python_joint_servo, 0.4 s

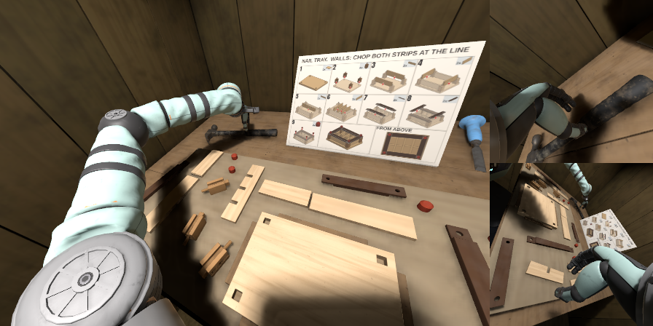R joints 3 95 44 111 160 -104 3, 385 -351 184, 0 0 -100, 46 89 0, 38, tips 13 14 105, 17 65 105, 3 65 105. L joints 92 87 -82 82 80 -63 81, 655 498 55, 15 6 -99, -83 -54 -16, 35, tips 13 -15 104, 17 -63 105, 3 -63 105. Torso joints 155. Base. Head 40 30. Camera 192 58 394, 52 56 -65, 62 -76 -16
right.servo_j([0.051, 1.658, 0.770, 1.942, 2.792, -1.816, 0.060])
right.gripper.move(0.038)
right.move_thumb(0.013, 0.014, 0.105)
right.move_index(0.017, 0.065, 0.105)
right.move_middle(0.003, 0.065, 0.105)
left.servo_j([1.614, 1.510, -1.436, 1.425, 1.394, -1.103, 1.418])
left.gripper.move(0.035)
left.move_thumb(0.013, -0.015, 0.104)
left.move_index(0.017, -0.063, 0.105)
left.move_middle(0.003, -0.063, 0.105)
torso.move(0.155)
base.move(0.000, 0.000, 0.000)
head.move(0.700, 0.524)

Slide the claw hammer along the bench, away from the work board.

right.servo_j([0.051, 1.660, 0.768, 1.941, 2.791, -1.815, 0.059])
right.move_thumb(0.012, 0.013, 0.104)
right.move_middle(0.003, 0.064, 0.105)
left.servo_j([1.523, 1.592, -1.387, 1.209, 1.753, -1.001, 0.828])
